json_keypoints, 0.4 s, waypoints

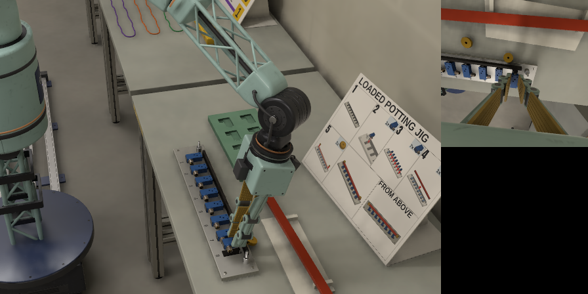R 538 -846 923, -24 2 -97, -2 -100 -1, 20. Base. Camera 179 -1823 1957, 24 76 -60, 96 -29 2
{"arm": {"points": [567.0, -847.6, 1039.1, 538.1, -825.7, 923.0, 537.5, -865.9, 922.5]}, "base": [0.0, 0.0, 0.000]}

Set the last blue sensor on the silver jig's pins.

{"arm": {"points": [566.9, -847.2, 1031.3, 537.6, -832.1, 915.1, 537.2, -860.6, 914.9]}, "base": [0.0, 0.1, 0.000]}
